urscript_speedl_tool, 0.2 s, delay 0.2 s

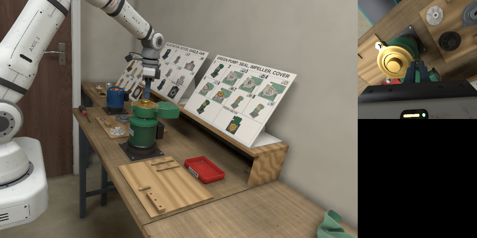R -95 285 999, 0 100 -2, -7 2 100, 9. Camera 1292, 5 35 94, 99 -14 0

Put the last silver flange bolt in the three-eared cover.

speedl(in_tool([0.000, 0.000, 0.000, 0.00, 0.00, 2.05]), a=5)
rq_move(255)
